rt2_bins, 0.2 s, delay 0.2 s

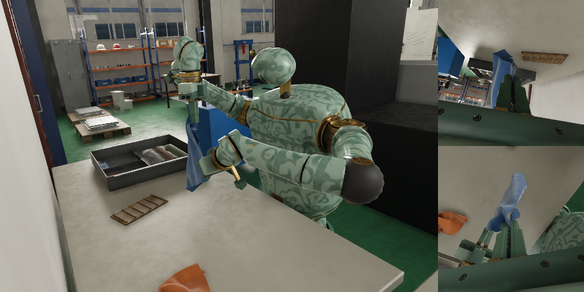R 447 -77 354, 1 0 -100, -75 -66 0, 2. L 468 18 198, 0 -78 -63, 100 0 0, 3. Base. Camera 849 753 570, -48 -82 -32, -85 52 -7

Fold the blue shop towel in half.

0 126 123 124 127 129 144 255 124 133 133 145 128 129 255 128 128 128
